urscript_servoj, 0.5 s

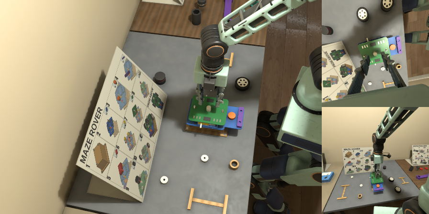R joints -22 4 5 127 0 49 105, 340 157 153, 0 0 -100, -98 -21 0, 42. Torso joints 304. Base. Camera 148 757 1140, 28 -44 -85, -90 -42 -8
servoj([-0.3908, 0.0681, 0.0803, 2.2149, -0.0070, 0.8546, 1.8346])
rq_move(178)
set_torso([0.304])
set_base([0.000, 0.000, 0.0000])

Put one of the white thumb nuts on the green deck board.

servoj([-0.3973, 0.0698, 0.0961, 2.2064, -0.0077, 0.8644, 1.7409])
set_base([0.000, 0.000, 0.0001])
